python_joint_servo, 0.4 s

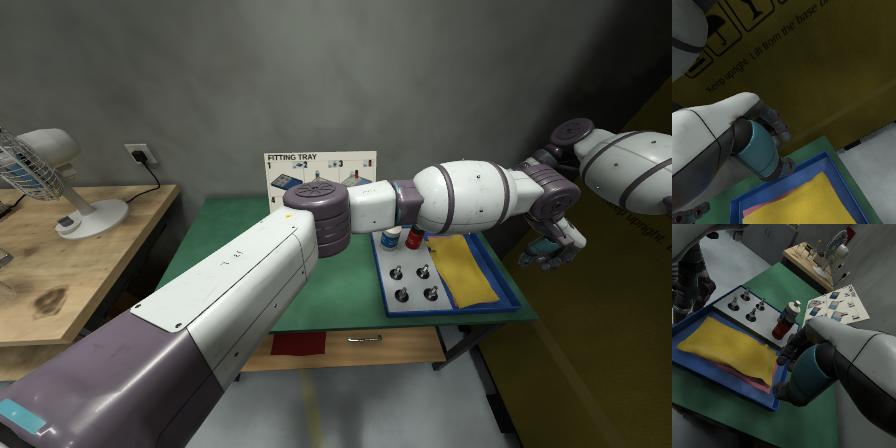R joints 85 64 -70 66 119 -87 -92, 686 -546 187, 1 0 -100, 1 100 0, 30, tips 21 33 153, 34 83 155, 9 83 155. L joints 90 -20 -87 70 73 -56 -1, 477 -543 184, 0 0 -100, 0 100 0, 30, tips 21 -33 153, 33 -83 155, 9 -84 155. Torso joints 523. Base. Head -3 46. Camera 163 -4 679, 70 -3 -72, -5 -100 0
right.servo_j([1.483, 1.124, -1.220, 1.150, 2.074, -1.512, -1.598])
right.gripper.move(0.030)
right.move_thumb(0.021, 0.033, 0.153)
right.move_index(0.034, 0.083, 0.155)
right.move_middle(0.009, 0.083, 0.155)
left.servo_j([1.571, -0.351, -1.511, 1.223, 1.276, -0.978, -0.022])
left.gripper.move(0.030)
left.move_thumb(0.021, -0.033, 0.153)
left.move_index(0.033, -0.083, 0.155)
left.move_middle(0.009, -0.084, 0.155)
torso.move(0.523)
base.move(0.000, 0.000, 0.000)
head.move(-0.048, 0.800)

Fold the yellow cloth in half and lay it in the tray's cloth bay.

finish()
